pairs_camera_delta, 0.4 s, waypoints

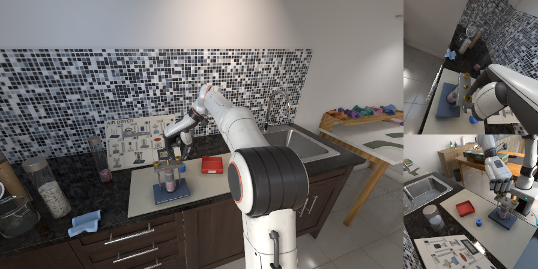R -103 95 729, 0 88 47, -100 -3 5, 11, tips 22 43 176, 22 88 178, 10 63 89, -15 61 79, -31 59 72. Camera 618, 0 -89 -46

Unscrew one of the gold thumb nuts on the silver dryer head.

position x=+0 y=+0 z=+1 rotation rx=-0.7 ry=-11.1 rz=-5.8 grip=-11 thumb thumb_x=+1 thumb_y=+15 thumb_z=-4 index index_x=+2 index_y=-16 index_z=-5 middle middle_x=+0 middle_y=+0 middle_z=+0 ring ring_x=+0 ring_y=+0 ring_z=+0 little little_x=+1 little_y=-1 little_z=+0
